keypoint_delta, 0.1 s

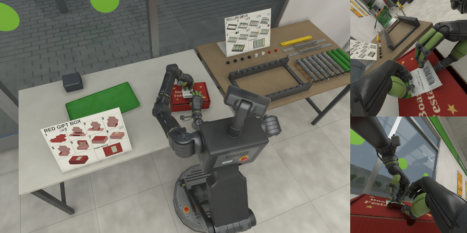R 134 1201 976, -21 41 89, 23 -86 45, 27, tips 14 21 125, 22 63 125, 4 64 125, -13 64 122, -27 66 110. L 110 1220 1047, 0 100 0, -97 0 -24, 14, tips 16 -33 124, 21 -62 125, 4 -62 125, -12 -63 122, -28 -65 109. Base. Camera 1319, 2 83 55, 100 -2 0

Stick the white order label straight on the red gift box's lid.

R502496484504486507497514492t501506499i499500500m500501499r500500500l500501500 L498504500493499498508499502t499505501i500496501m500499500r500500500l500500500 B500500500
